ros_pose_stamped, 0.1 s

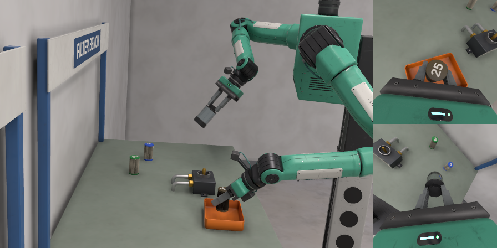R 449 -77 1081, 56 26 -79, 80 -41 43, 33. L 326 435 888, 71 -19 -68, -26 -97 0, 38. Camera 152 1788 1468, 21 -95 -24, -97 -23 7
right_pose: {position: {x: 0.4494, y: -0.0771, z: 1.0812}, orientation: {x: 0.776, y: 0.541, z: 0.320, w: 0.056}}
right_gripper: {position: 0.0327}
left_pose: {position: {x: 0.3258, y: 0.4347, z: 0.8885}, orientation: {x: 0.908, y: -0.120, z: 0.398, w: 0.052}}
left_gripper: {position: 0.0381}

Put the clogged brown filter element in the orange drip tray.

right_pose: {position: {x: 0.4494, y: -0.0771, z: 1.0815}, orientation: {x: 0.776, y: 0.541, z: 0.320, w: 0.056}}
right_gripper: {position: 0.0000}
left_pose: {position: {x: 0.3246, y: 0.4353, z: 0.8686}, orientation: {x: 0.908, y: -0.120, z: 0.398, w: 0.052}}
left_gripper: {position: 0.0000}
